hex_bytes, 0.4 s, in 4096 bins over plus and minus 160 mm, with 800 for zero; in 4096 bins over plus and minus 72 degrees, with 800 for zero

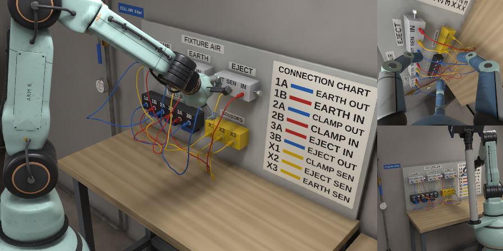R 58 519 1165, 33 62 71, -60 72 -35, 75, tips 0 -46 146, 39 23 146, -39 23 146. Base. Camera 880, 0 46 89, 100 0 0

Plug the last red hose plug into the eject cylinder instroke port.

7E992769A8008008006DE8007F4803800800800800800800800800800
